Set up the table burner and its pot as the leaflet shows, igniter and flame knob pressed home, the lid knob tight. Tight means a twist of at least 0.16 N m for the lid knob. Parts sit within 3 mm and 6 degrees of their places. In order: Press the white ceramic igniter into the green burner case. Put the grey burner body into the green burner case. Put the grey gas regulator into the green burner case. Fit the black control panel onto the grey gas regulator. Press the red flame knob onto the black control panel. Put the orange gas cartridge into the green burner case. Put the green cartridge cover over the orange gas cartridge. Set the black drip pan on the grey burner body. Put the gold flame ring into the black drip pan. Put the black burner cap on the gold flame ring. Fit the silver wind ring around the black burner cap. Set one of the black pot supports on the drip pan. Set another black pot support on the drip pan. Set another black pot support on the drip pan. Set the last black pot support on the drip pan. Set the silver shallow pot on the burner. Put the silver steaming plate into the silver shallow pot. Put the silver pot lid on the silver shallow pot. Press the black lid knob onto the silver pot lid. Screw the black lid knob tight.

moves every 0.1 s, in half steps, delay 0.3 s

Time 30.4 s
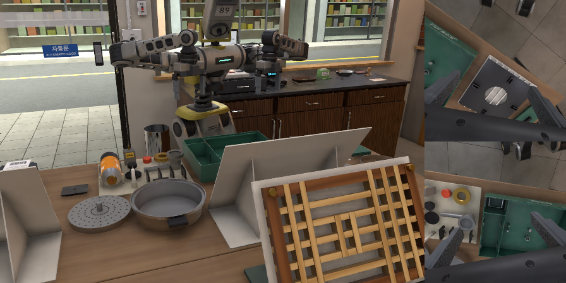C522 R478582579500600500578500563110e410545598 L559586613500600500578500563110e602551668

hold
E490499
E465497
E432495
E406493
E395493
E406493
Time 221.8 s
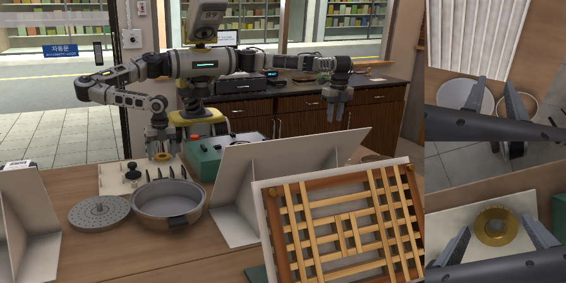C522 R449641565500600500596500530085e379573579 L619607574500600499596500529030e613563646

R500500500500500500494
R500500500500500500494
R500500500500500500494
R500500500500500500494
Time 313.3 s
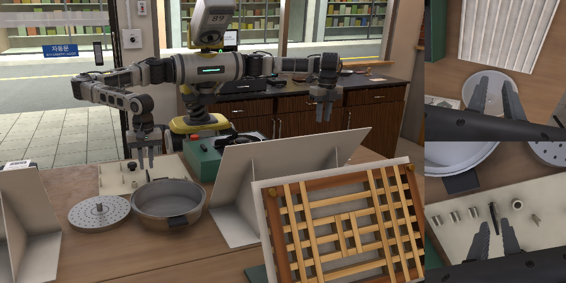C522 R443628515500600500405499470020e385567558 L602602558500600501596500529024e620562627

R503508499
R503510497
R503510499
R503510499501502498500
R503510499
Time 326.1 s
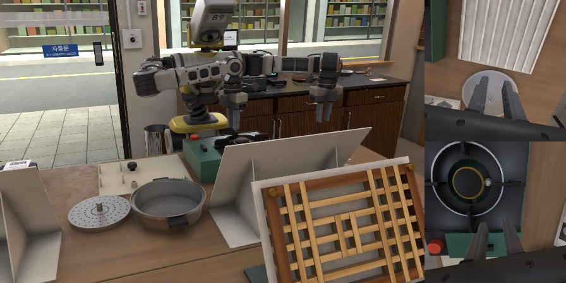C522 R516603542503600497553495415039e446559533 L602602559500600501596500529024e620561627

R430500448498486499500
R433500447498486499500
R434498445498486499500
R434498445498486499500
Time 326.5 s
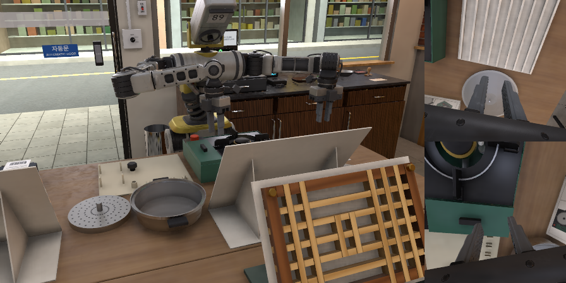C522 R500604531505600496562494422041e428560533 L602602559500600501596500529024e620561627

R432498445498486499500
R430498444496486499500
R431498446497486497500
R432498449499486497500
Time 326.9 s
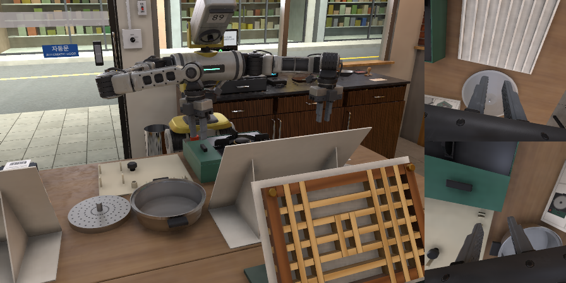C522 R485603519506600495570492429041e414561537 L602602559500600501596500529024e620561627

R432498449498486499500
R430498448498484499500
R433500447498484499500
R434500445496486499500
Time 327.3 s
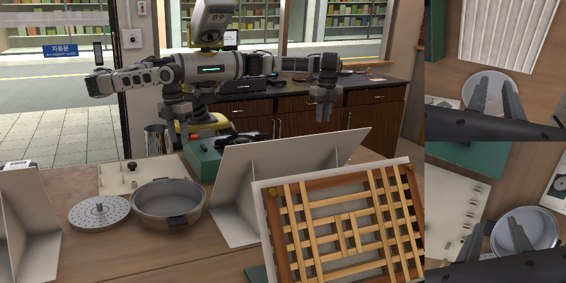C522 R470603507509599494577490437041e403562542 L602602559500600501596500529024e620561627

R430502442496486499500
R428506443498486499500
R439518455496488499500
R455532469497490497500
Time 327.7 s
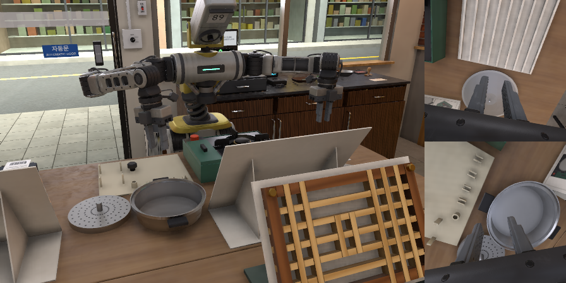C522 R455603495511599494584487446041e397562546 L602602559500600501596500529024e620561627

R474542483497494497500
R491546495497498497500
R498540499
R500528500
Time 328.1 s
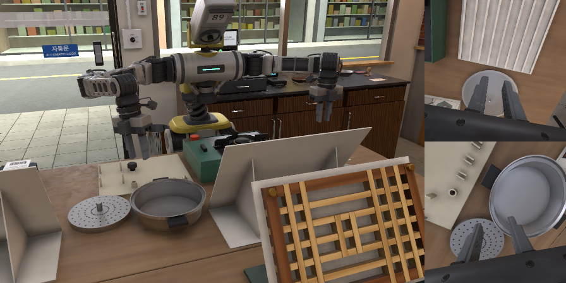C522 R443608487513599493588485454041e395564548 L602602559500600501596500529024e620561627

R502514501
hold
R502500501499500497500
hold
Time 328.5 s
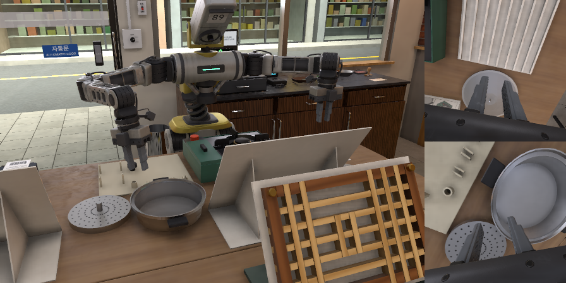C522 R443615486514599492588484454041e393567550 L602602558500600501596500529024e620561627

R500500500500500500500
R500500500500500500494
R500504500
R498508499499500497494
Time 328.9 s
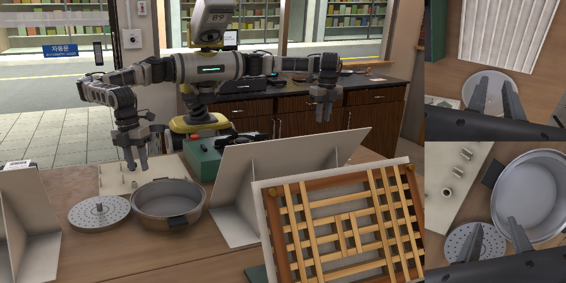C522 R443616486515598491587482455041e393567550 L602602559500600501596500529024e620561627

R498512499
R498512499499500496500
R499510497497500495500
R497510495
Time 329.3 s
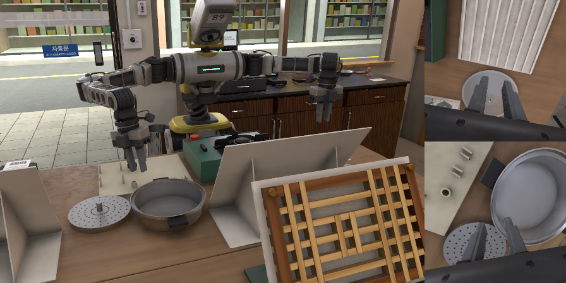C522 R443617486516598491587481455030e393567550 L602602558500600501596500529024e620561627

R497510497499502497500
R499512497497500495500
R499512497
R501510498499500497500
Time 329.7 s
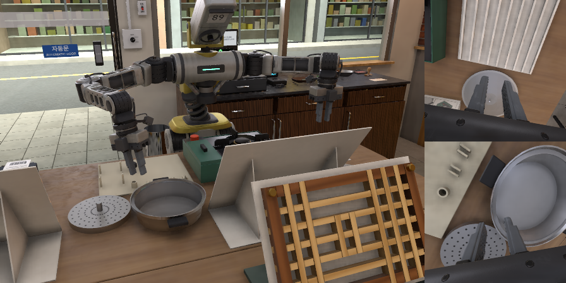C522 R442619486519598490587479455030e392568551 L602602559500600501596500529024e620561627

R501510498499500496500
R498512499497500495500
R499512497
R501510498499500497500
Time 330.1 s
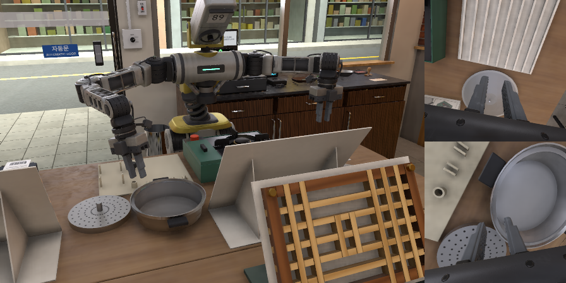C522 R442621485522597489586476455030e391569552 L602602558500600501596500529024e620561627

R503510499
R500510500499500497500
R500512500
R501510498499500497500
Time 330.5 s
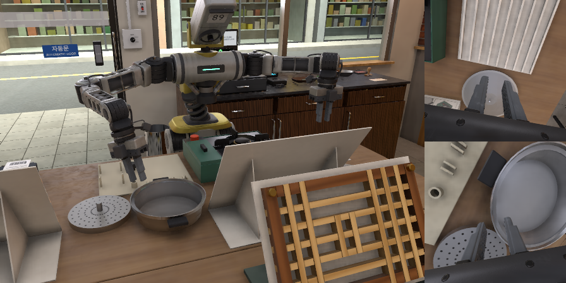C522 R442624485524596487585473455030e390570553 L602602558500600501596500529024e620561627

R503510497
R501512498
R501514498
R503512499
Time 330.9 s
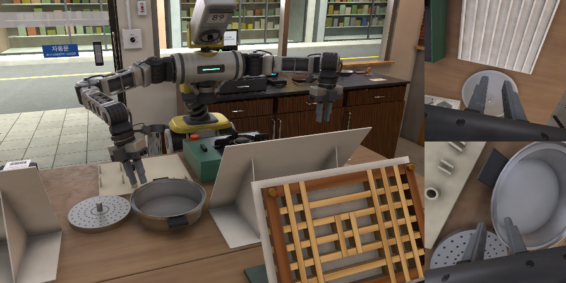C522 R442626485526596486585471456030e390571553 L602602559500600501596500529024e620561627

R503512499e503496497
R501512498
R501512498
R502514501
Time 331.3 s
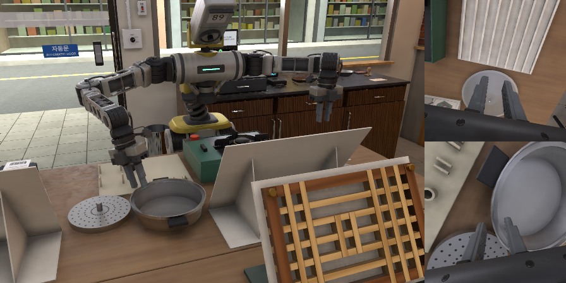C522 R443629484526596486585471456030e390572553 L602602558500600501596500529024e620561627

R503512499
R503510499
R503510499
R503510499
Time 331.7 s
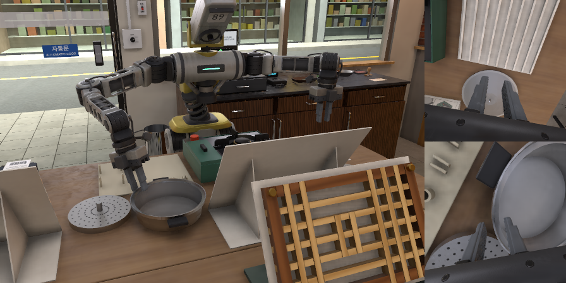C522 R443632484526596486585471456030e391572553 L602602559500600501596500529024e620561627

R503510499
R502512501
R502512501
R503510499
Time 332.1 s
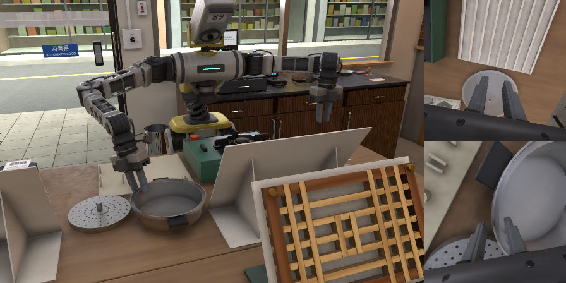C522 R444634484526596486585471456030e392572552 L602602559500600501596500529024e620561627

R503510499
R504510499
R504510499
R503510499
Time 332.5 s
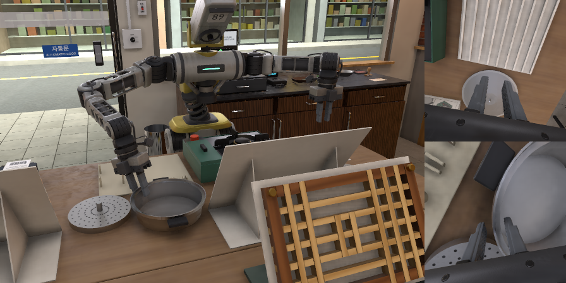C522 R444636484526596486585471456030e392573552 L602602559500600501596500529024e620561627

R503512499
R503512497
R503510497
R501506498
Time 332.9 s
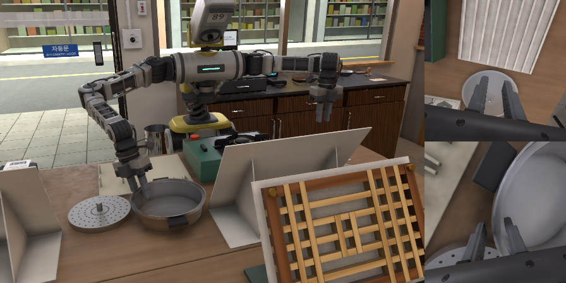C522 R445639483526596486585471456030e393574551 L602602559500600501596500529024e620561627

hold
hold
hold
R503500499500500500488
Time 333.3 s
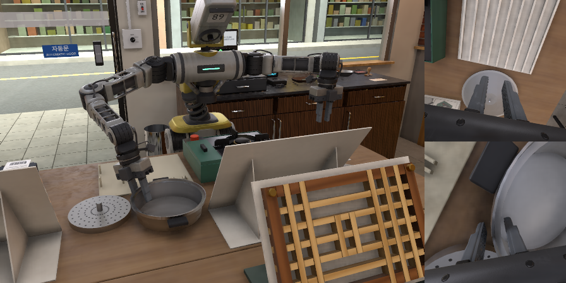C522 R445641483526596486585471456030e394575551 L602602559500600501596500529024e620561627

R503500497500500500470
hold
R500500500
hold
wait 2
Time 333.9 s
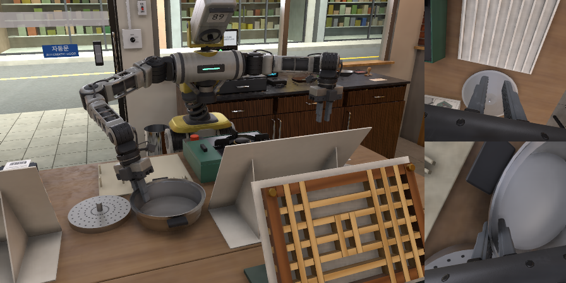C522 R446640483526596486585471456011e394575551 L602602559500600501596500529024e620561627

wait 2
R500498500
R500494500
R502490501
R501486503
R499480502
R499476502
R499474502
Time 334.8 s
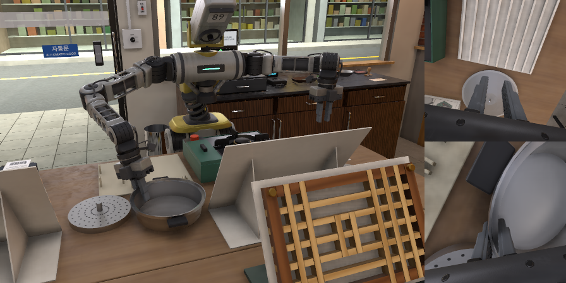C522 R446640483526596486585471456011e394575551 L602602558500600501596500529024e620561627

R499472502
R497472501496502494500
R497474501
R497480503497500495500
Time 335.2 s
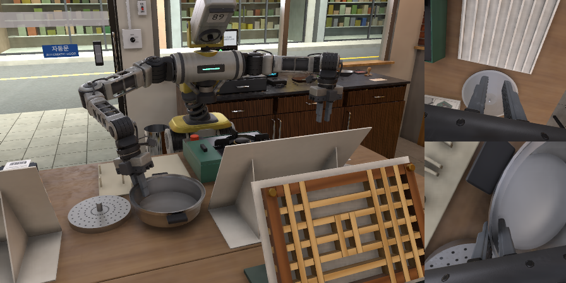C522 R445636484524596488585473455011e394574551 L602602558500600501596500529024e620561627

R501484503
R500486500
R501488498497500495500
hold
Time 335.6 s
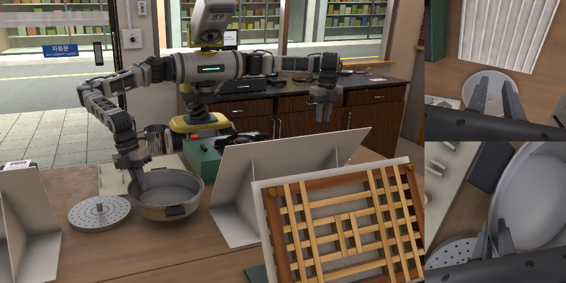C522 R444632484525596487585472455011e392572552 L602602558500600501596500529024e620561627

hold
R502496501
hold
hold
hold
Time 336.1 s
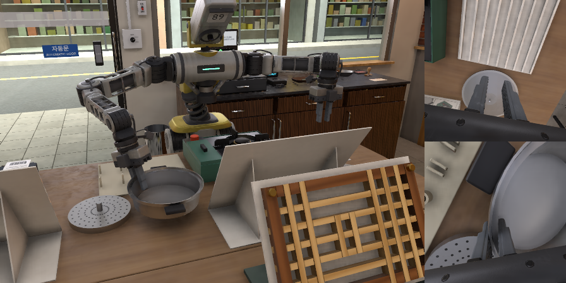C522 R445631484525596487585471455011e392572552 L602602558500600501596500529024e620561627

hold
R502494501
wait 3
R501488503497498495500
R501478509
R501468517497496497500
R501462523497492497500
R502458528497490495500
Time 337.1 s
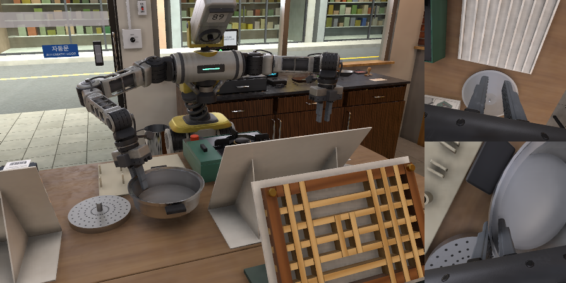C522 R445630484526596487585471456011e391572552 L602602558500600501596500529024e620561627

R504458527497490495500
R507460525499490496500
R511464525499488496500
R513468525497484495500
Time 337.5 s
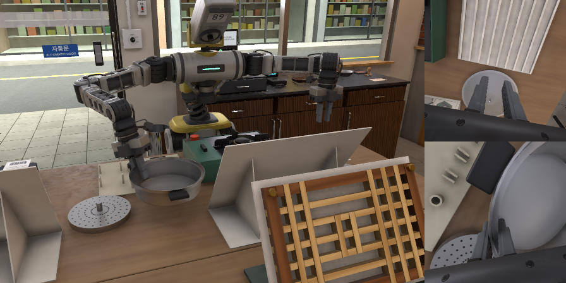C522 R445623489527595487587470461011e388569555 L602602558500600501596500529024e620561627

R516470528497480495500
R522470528499478496500
R527470528499476496500
R529474528497476495500
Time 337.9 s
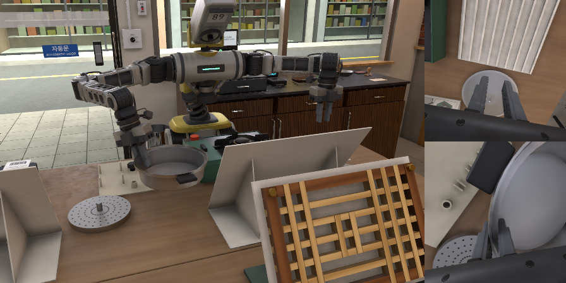C522 R447616495529595490590470470011e386567557 L602602558500600501596500529024e620561627

R526480529497478495500
R526482529499478496500
R529484528499478496500
R531486527499478496500
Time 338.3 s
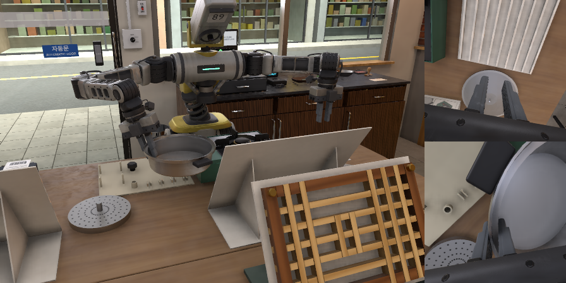C522 R451611500530595495594469484011e386566556 L602602558500600501596500529024e620561627

R531486527499478496500
R534486526499478496500e516494484
R536488524501478496500
R540490525502478494500
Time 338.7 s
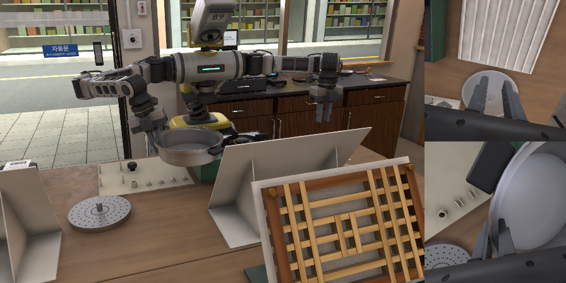C522 R457608506531595499595469501011e388566555 L602602558500600501596500529024e620561627

R540492525502478494500
R540496525501478496500
R541496524501478496500
R543496524501476496500
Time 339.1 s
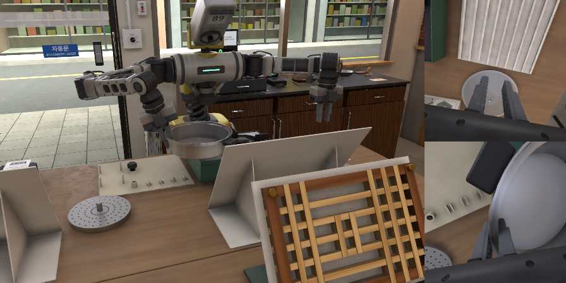C522 R466606512531595506593469519011e391566551 L602602558500600501596500529024e620562627

R545494525502478494500
R546494525502478494500
R546494525501478496500
R546496527501476496500
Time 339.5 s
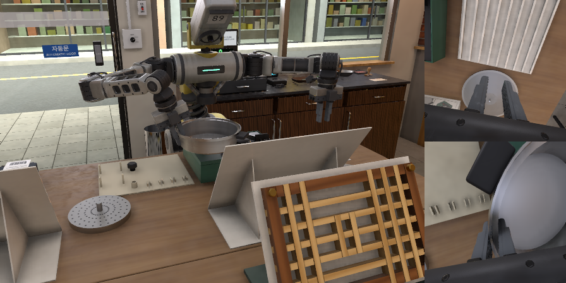C522 R473606517529595511589469533011e397567547 L602602558500600501596500529024e620562627

R546498527501478496500
R546500527503478497500
R546500525503478497500
R546500525504478495500e543496482
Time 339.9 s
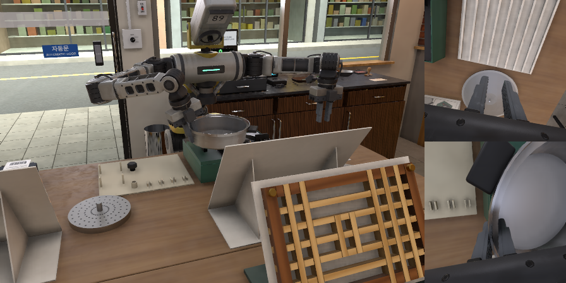C522 R485606523527595516580469550011e405567542 L602602558500600501596500529024e620562627

R544500527502478494500
R543500529501480496500
R543502529503480497500
R544502527503480497500
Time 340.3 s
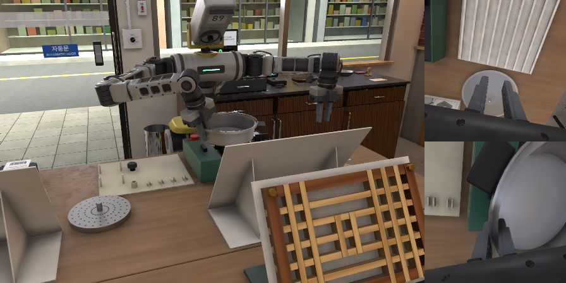C522 R495607529523595521571468563011e414568538 L602602558500600501596500529024e620561627

R544504527503480497500
R544506527503480497500
R544506527503480497500
R539506523503484497500
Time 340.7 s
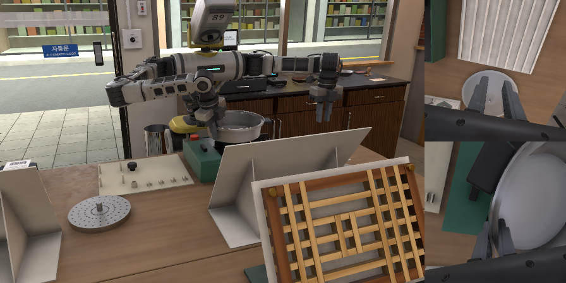C522 R504608535520595524560468574011e423568535 L602602558500600501596500529024e620561627

R534504519503486497500
R525502512503490497500
R517498507503494497500
hold
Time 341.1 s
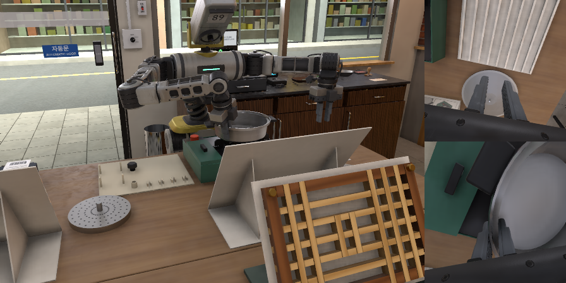C522 R513610540516595527549469581011e434569533 L602602558500600501596500529024e620561627

hold
R499496502504500499500
hold
hold
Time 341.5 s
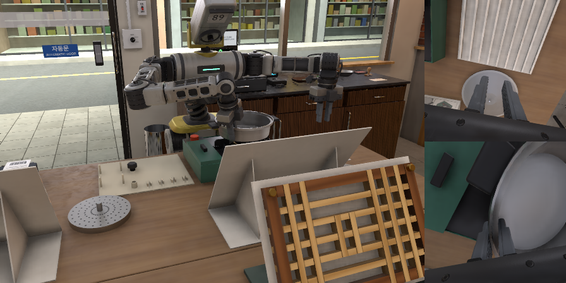C522 R517611542515595528544469584011e438570533 L602602558500600501596500529024e620561627

hold
hold
hold
hold
R499496502
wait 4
R498498499
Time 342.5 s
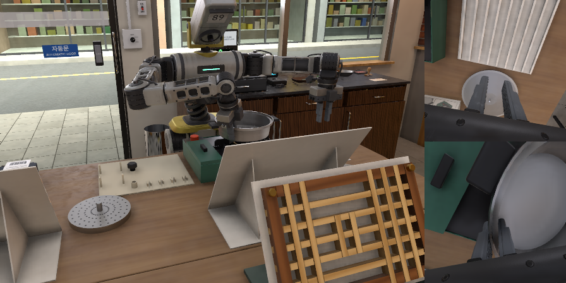C522 R517611542515595528544469584011e438570533 L602602558500600501596500529024e620561627

R498500499
R499502497
R499504497
R497502497
R498500499
R500502500
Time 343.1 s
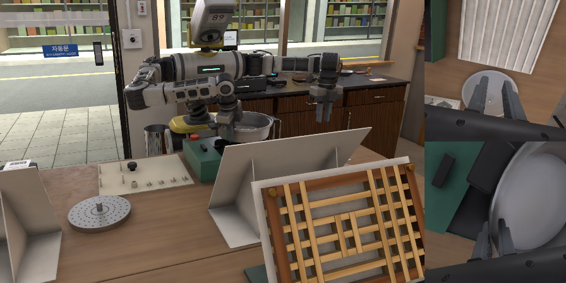C522 R517612542515595528544469584011e438570533 L602602558500600501596500529024e620561627

hold
hold
R499496502
hold
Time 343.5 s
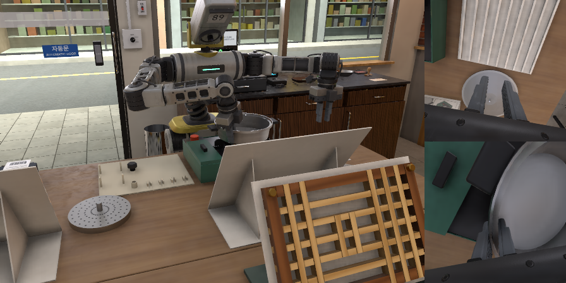C522 R517613541515595528544469584011e437571533 L602602558500600501596500529024e620561627

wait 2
R497498501
R498500499
hold
R500500500
R499502502
R500496500
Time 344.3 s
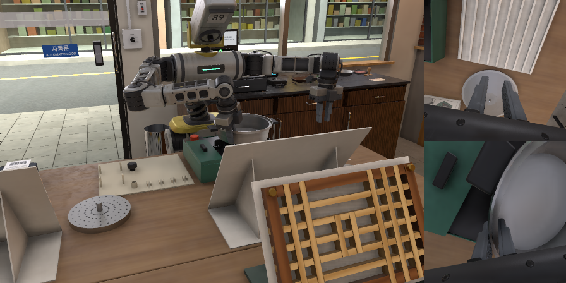C522 R516614541515595528544468584011e437571533 L602602558500600501596500529024e620561627

hold
hold
hold
hold
hold
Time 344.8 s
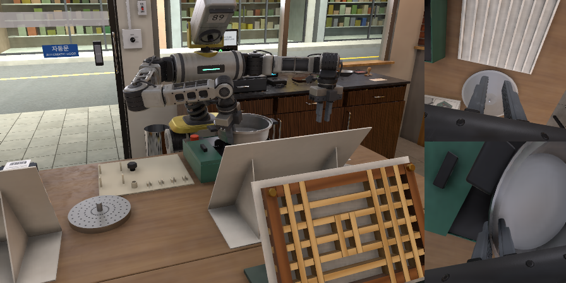C522 R516614541515595528544468584011e437571533 L602602558500600501596500529024e620561627

R501496504
R500496506
hold
R501498503
hold
R501500503
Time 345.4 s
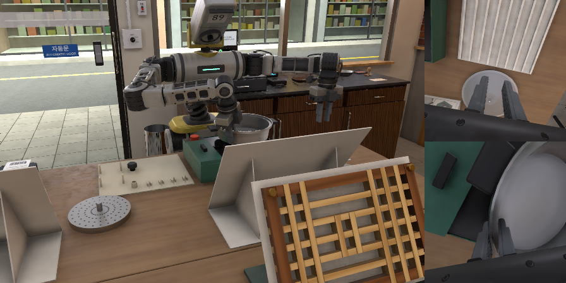C522 R516614541515595528544469584011e437571533 L602602558500600501596500529024e620561627

hold
R499502502
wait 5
R500502500502498501500
R499504502497498503518
R499504502
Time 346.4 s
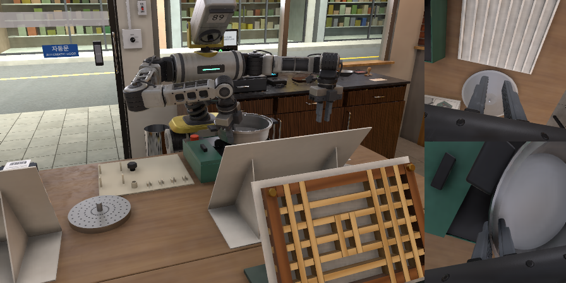C522 R517614542515595528544468584011e437571533 L602602559500600501596500529024e620561627

hold
hold
hold
hold
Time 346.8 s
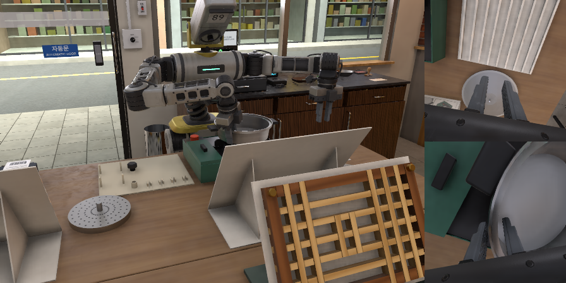C522 R516614542514595527544470585025e438571533 L602602559500600501596500529024e620561627

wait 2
R499486496
R497470489
R495454484
R490442480
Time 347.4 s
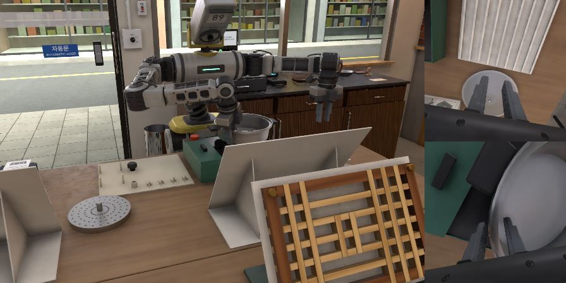C522 R516614542513595527544470585029e438571533 L602602559500600501596500529024e620561627

R481444475498504499500
R470452469497510501500
R454468460495518503500
R444482453492528504500
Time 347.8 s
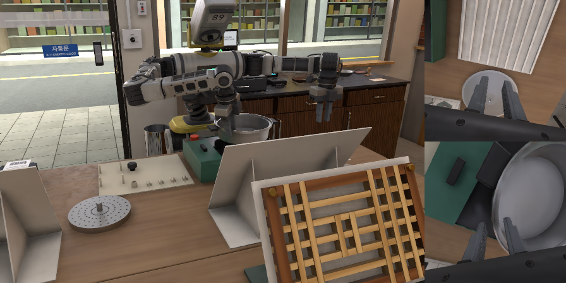C522 R515603538514595527544470585029e437566533 L602602559500600501596500529024e620561627

R439492449491532503500
R437498446491532503500
R437504446491532503500
R435506446492532506500
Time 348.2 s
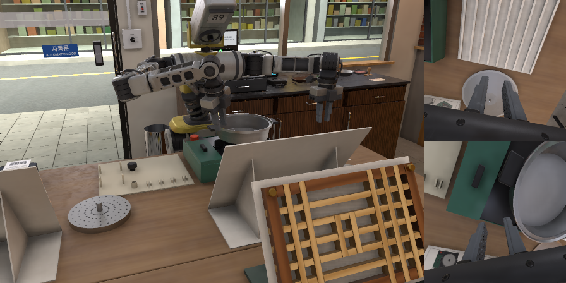C522 R504597529516597520558474577029e429562533 L602602558500600501596500529024e620561627

R434506443492532506500
R435504441491532503500
R435508446491532503500
R436514450492530504508
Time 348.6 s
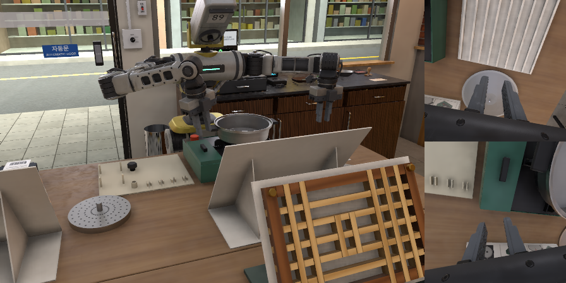C522 R490598517517598510576481562029e417562536 L602602559500600501596500529024e620561627

R434520456494526504500e463498518
R431524459496524505500
R430528457496522505500
R432532455496522505500
